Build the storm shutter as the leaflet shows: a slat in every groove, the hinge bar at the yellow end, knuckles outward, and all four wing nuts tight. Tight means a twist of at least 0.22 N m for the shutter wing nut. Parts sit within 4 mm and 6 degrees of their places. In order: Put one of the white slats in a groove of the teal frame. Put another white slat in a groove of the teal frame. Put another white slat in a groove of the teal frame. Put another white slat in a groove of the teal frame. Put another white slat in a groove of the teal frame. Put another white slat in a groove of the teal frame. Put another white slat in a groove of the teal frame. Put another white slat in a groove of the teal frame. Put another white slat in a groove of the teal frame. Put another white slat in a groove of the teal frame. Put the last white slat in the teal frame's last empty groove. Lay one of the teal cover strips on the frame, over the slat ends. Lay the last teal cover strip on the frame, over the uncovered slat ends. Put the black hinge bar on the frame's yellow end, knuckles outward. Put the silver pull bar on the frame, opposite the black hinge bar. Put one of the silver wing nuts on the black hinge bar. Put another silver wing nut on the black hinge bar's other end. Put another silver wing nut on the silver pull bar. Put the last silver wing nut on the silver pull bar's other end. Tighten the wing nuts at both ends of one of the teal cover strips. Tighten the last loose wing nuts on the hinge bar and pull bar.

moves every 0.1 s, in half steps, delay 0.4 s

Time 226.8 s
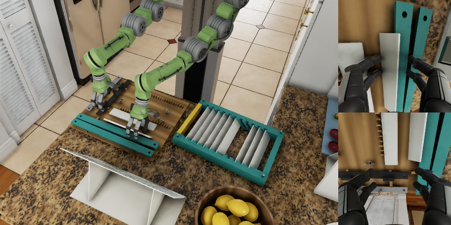C546 R433741498504600507457508410088t518448647i518553646m482552646r482448647e465677563 L472756461484594468460465415056t519536647i518464646m482464646r482536646e538690535

L505500509493500504500t500494499i500507499m500507499r500493499
L507498510493500504500t500494499i500507499m500506499r500494499
L507498510490500503500t500495499i500506499m500506499r500495499
L505498509489500504500t500495499i500506499m500506499r500495499
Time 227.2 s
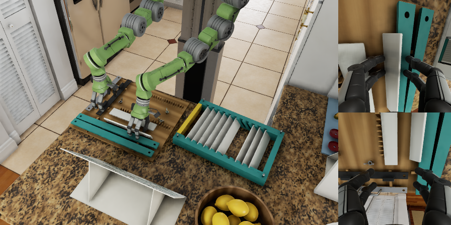C546 R433741498504600507457508410088t518448647i518553646m482552646r482448647e465677563 L472757462483592466461462416042t519530646i518472645m482472646r482528646e539692537

L504498507489500506500t500496500r500496500
L504498507489500506500t500496500i500505499m500505499r500494499
L505496509491500505500t500495500i500506499m500506499r500494499
L505496509495500504500t500494499i500508498m500507498r500493498
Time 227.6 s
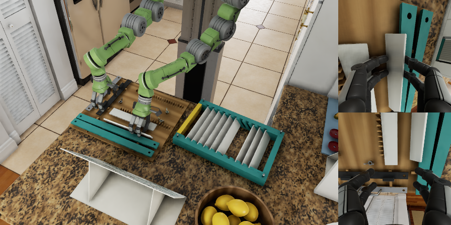C546 R433741498504600507457508410088t518448647i518553646m482552646r482448647e465677563 L473757464481589460462455419027t519523645i518479645m482480645r482521644e542696541

L504496507t500494499i500508499m500507499r500493499
L504494505500500500500t500498500i500503500m500502500r500497500
L504492505505500496500t500498500i500503500m500504500r500496500
L503490503513500494500t500498500i500504499m500505499r500495499
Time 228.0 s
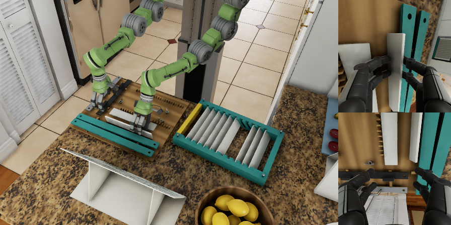C546 R433741498504600507457508410088t518448647i518553646m482552646r482448647e465677563 L474757465478586454463449422015t519517644i518485644m482486644r482514644e546700545

L503488501518500492500
L502488499524500488500t500495499i500506498m500507498r500493498
L502490499529500487500r500493498
L500490500531500486500m500507498r500493498
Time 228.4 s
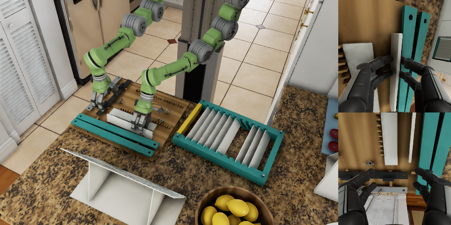C546 R433741498504600507457508410088t518448647i518553646m482552646r482448647e465677563 L474756466479587456463451421007t519513644i518490643m482489644r482511644e546700546

L500490500531502486500i500506498m500508497
L501488497529500487500
L503490497524500488500
L503492501517500493500
